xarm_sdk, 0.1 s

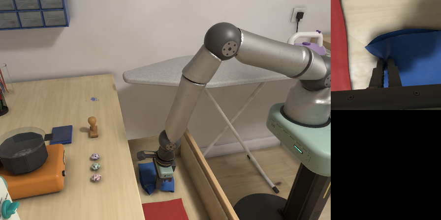R 569 -51 632, 18 -9 -98, -1 -100 9, 7. Base. Camera 725 653 1401, -22 -83 -52, -97 25 1
arm.set_servo_cartesian([568.7, -50.6, 631.6, 174.8, -10.2, 0.1])
arm.set_gripper_position(53)
base.move(0.0, 0.0, 0.0)

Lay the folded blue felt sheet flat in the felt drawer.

arm.set_servo_cartesian([568.4, -50.5, 630.9, 174.9, -9.9, 0.1])
arm.set_gripper_position(37)
